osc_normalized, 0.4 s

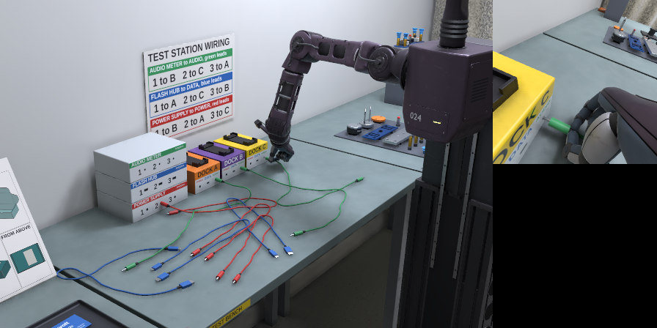R 65 -615 864, 16 -36 -92, -98 -16 -11, 0, tips 14 31 90, 16 44 92, 6 38 53, -8 36 47, -19 35 43. Base. Camera 1411 846 1642, -60 -71 -37, -77 64 1

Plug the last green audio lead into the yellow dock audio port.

[0.012, -0.047, 0.002, 0.000, 0.000, 0.000, 1.00, 0.000, 0.000, 0.000, 0.000, 0.000, 0.000, 0.000, 0.000, -0.006, 0.000, 0.000, 0.000, 0.000, 0.000, 0.000, 0.000, 0.000, 0.000]
